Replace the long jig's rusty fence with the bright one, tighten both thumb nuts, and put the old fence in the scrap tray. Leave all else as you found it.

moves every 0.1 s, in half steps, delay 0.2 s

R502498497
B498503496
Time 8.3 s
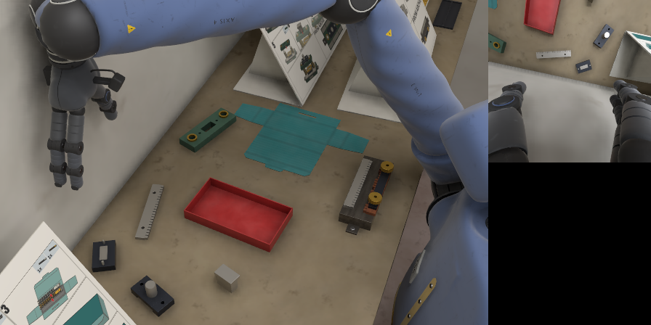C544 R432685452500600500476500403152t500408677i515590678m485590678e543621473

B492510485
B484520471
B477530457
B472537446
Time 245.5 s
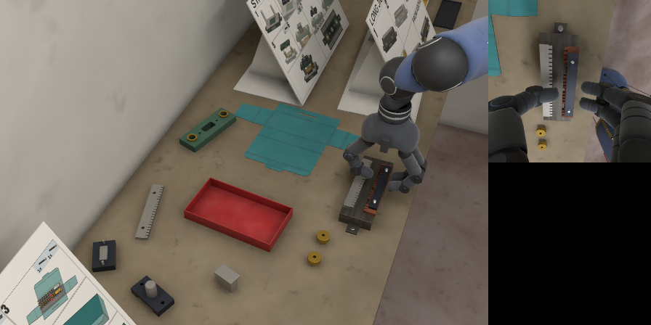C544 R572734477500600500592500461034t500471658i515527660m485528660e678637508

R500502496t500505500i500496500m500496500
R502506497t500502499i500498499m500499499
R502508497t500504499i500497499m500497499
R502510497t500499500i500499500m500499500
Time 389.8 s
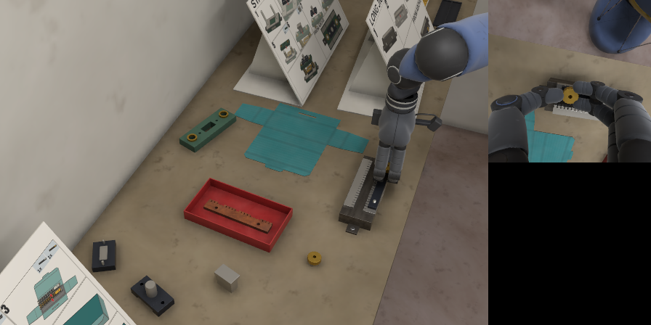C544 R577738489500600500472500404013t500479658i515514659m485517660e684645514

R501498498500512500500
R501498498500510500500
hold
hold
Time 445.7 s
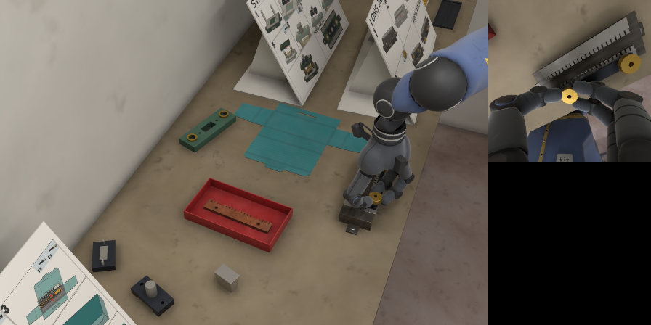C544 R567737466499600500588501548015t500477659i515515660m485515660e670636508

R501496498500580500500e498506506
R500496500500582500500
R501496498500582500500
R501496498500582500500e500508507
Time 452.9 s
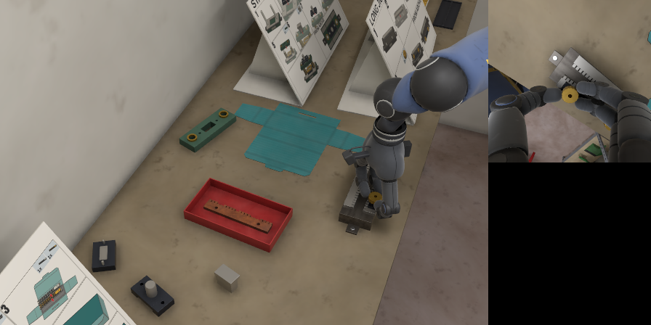C544 R567737465500600500480500598020t500477659i515520660m485519660e671633504

Rt500501500i500500501m500499500
Rt500505498i500498498m500498498
Rt500509496i500495497m500495497
Rt500512494i500492495m500492495
Rt500510495i500492496m500492496
Rt500511496i500491497m500491497
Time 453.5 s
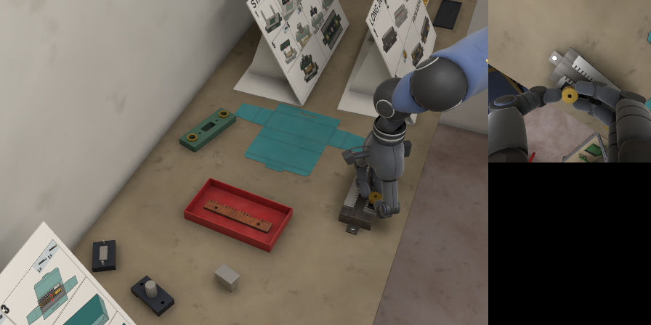C544 R567738465500600500480500598016t500477658i515517659m485516659e671633505

Rt500510496m500491497
hold
Ri500492496m500491496
R499498497500506500500
R499498497500520500500
R501498498500530500500e502502504
R501498498500538500500
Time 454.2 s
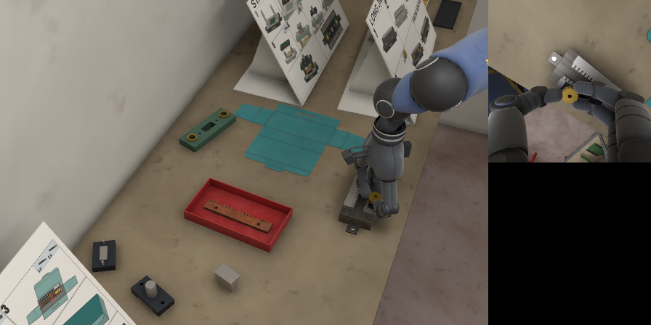C544 R567737465500600500484500599015t500478658i515516660m485515660e671633505

R501496498500546500500
R500496500500550500500
R498498499500554500500e501506506
R499498497500560500500
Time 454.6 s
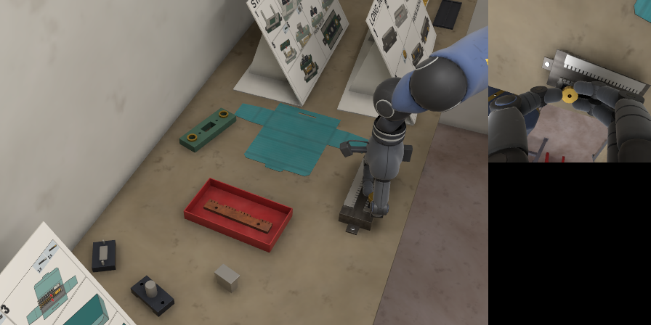C544 R567737466500600500516500599015t500478658i515516659m485515660e671633505

R501498498500564500500
R500498500500568500500e500508507
R500498500500570500500
R501498498500572500500e500506507
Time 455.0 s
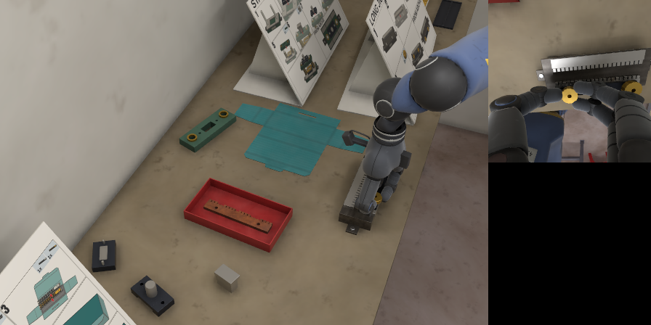C544 R567738466500600500559501581015t500477658i515515659m485515660e670635507

R501496498500576500500
R500496500500578500500
R500498500500580500500e500508507
R500498500500582500500
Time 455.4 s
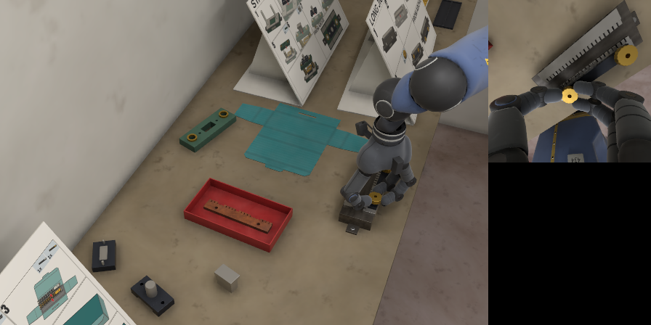C544 R567737466500600500593500536015t500478658i515515659m485515660e670635508

R501498498500582500500
R501498498500582500500e499508509
R501498498500584500500
R501498498500584500500e500506507
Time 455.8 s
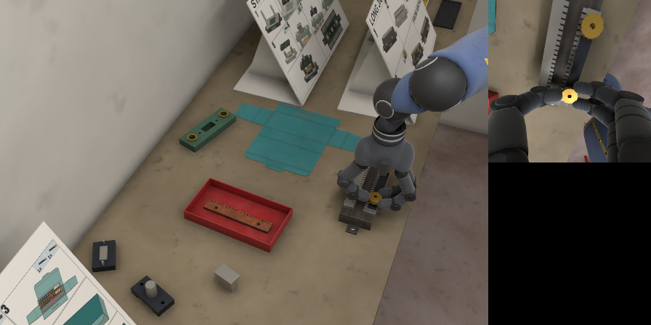C544 R567738466499600500597500474015t500478658i515515659m485515660e669637509

R503498499500582500500
R501498498500580500500i500494497m500491495
R501498498500578500500e498508506
R501498498500576500500
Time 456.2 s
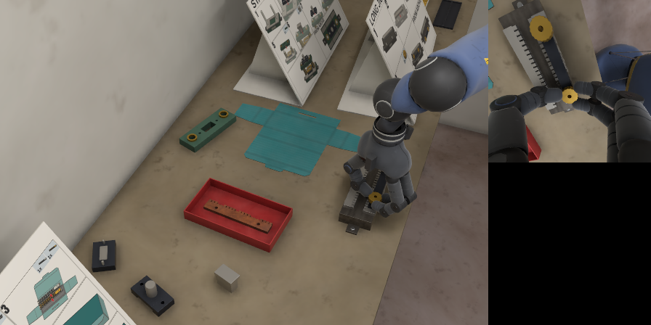C544 R567738466500600500562500422015t500478658i515515659m485515660e668638510

R501498498500576500500e500508507
R503498499500572500500
R503498499500568500500
R501498498500566500500e501508506
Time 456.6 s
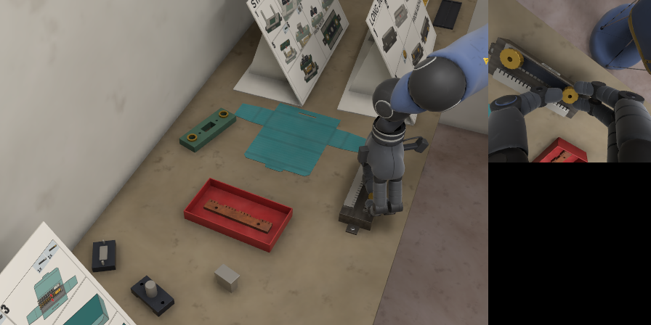C544 R567738465500600500508500400015t500478658i515516659m485516660e668639512

R501498498500562500500
R503498499500558500500
R503498499500554500500e504504505
R502498497500548500500e510486488
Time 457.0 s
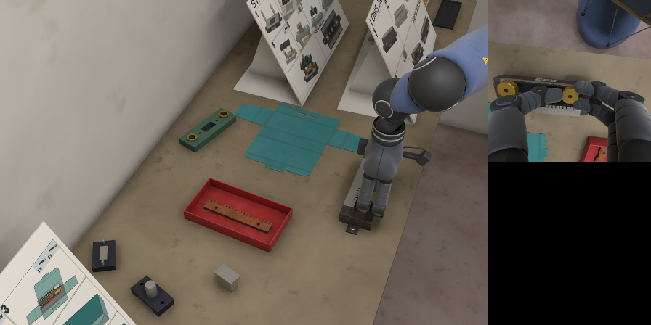C544 R567738466500600500460500409015t500478658i515516659m485516660e667640513

R502496497500540500500e516478479
R502496497500536500500
R502498497500526500500
R501498498500512500500
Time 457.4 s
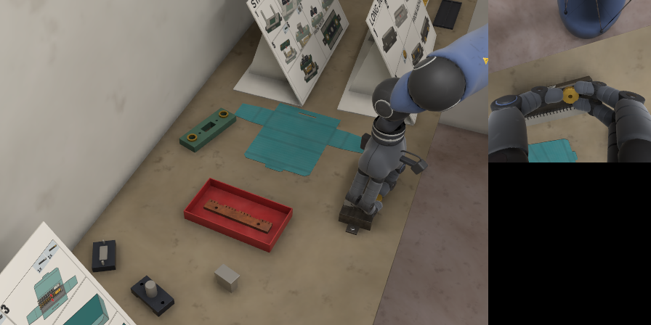C544 R567738465500600500430500428015t500479658i515516659m485516660e668638510

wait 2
Rt500505497i500496498m500494497
Rt500501500i500499500m500499500
Rt500499500i500501500m500501500
Rt500497500i500502500m500502500
Rt500496500i500504500m500503500
Rt500495500i500506500m500507500
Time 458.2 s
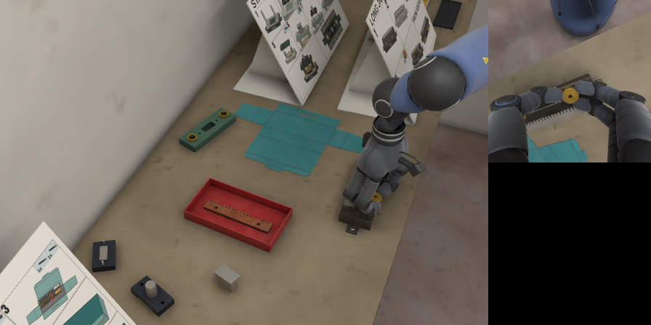C544 R567738465500600500424500435017t500478659i515517660m485517660e668638510

Rt500498500i500507500m500507500
Ri500505500
Rt500501500i500502500m500502500
hold
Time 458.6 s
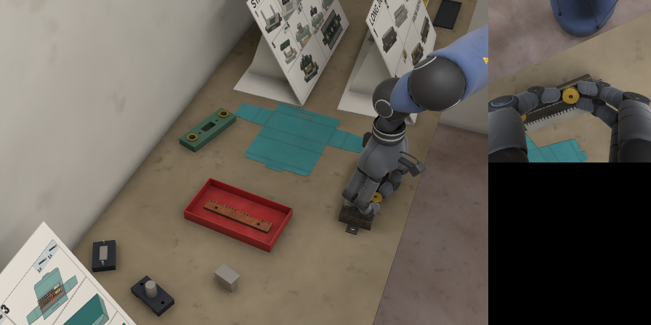C544 R567738466501600500424500435027t500473658i515523660m485523660e668638510

R500496496500492500500i500499500m500499500
R502498497500476500500e508498495
R501498498502460501500
R499496497502450501500
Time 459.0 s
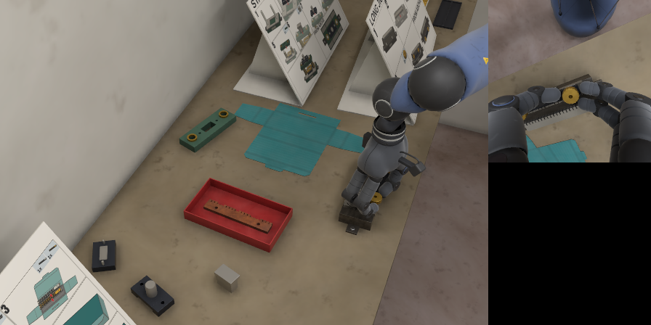C544 R567738465501600500426500433029t500474658i515525660m485525660e668638510

R499496497500442500500
R499498497500434500500e505496496
R499498497500428500500
R498496496500422500500e503496495
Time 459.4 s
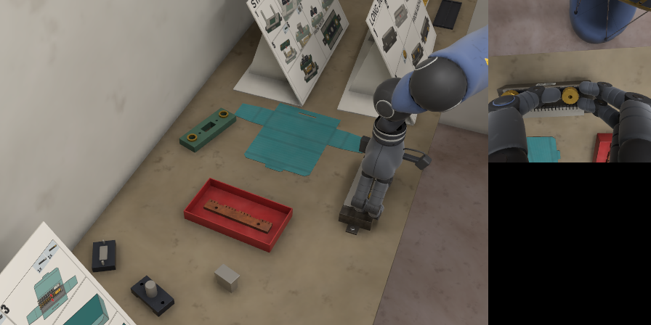C544 R568737465500600500456500410028t500474658i515524660m485524660e669637509

R499498497500416500500
R499498497500412500500e506496494
R499498497502410501500
R499498497502408501500e506494494
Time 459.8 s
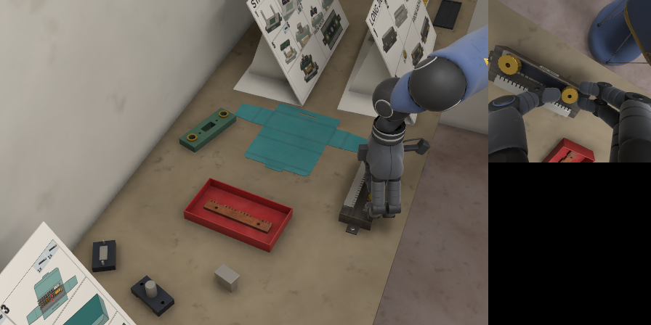C544 R567737465500600500514500401028t500474658i515524660m485524660e670635508

R501498498500408500500
R502498497500408500500e508496495
R501498498500408500500
R499496497502410501500e507496493
